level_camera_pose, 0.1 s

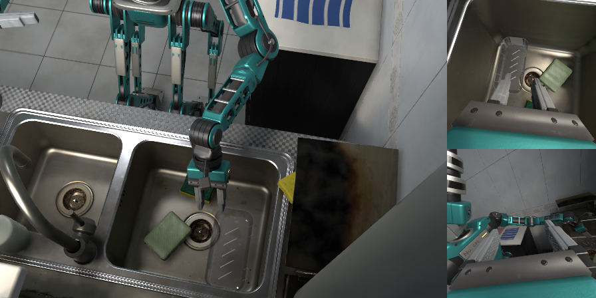R -414 704 659, 99 7 12, 11 16 -98, 94. L -57 1088 326, 3 83 -56, -98 14 16, 44. Camera 1883, -2 92 40, 100 2 0
R397676415599507512511516402094 L486772331503583444402514516044

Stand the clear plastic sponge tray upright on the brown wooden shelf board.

L486785330507587452403517516044
